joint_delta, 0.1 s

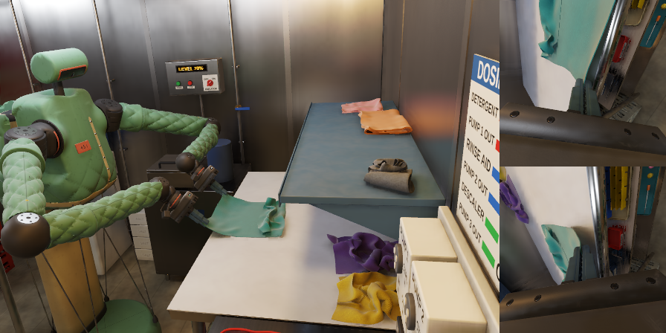R joints 74 50 -96 130 -158 72 -6, 699 -125 949, 74 12 -66, -65 -10 -75, 2. L joints 64 49 -86 133 18 -87 -3, 675 138 950, 76 3 -65, -65 -2 -76, 2. Torso joints 718. Base. Camera 1308 -1341 1646, -30 89 -34, 95 30 -8

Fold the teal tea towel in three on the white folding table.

R535498508508563519489499 L533502517507578488488499 T498 B500500500
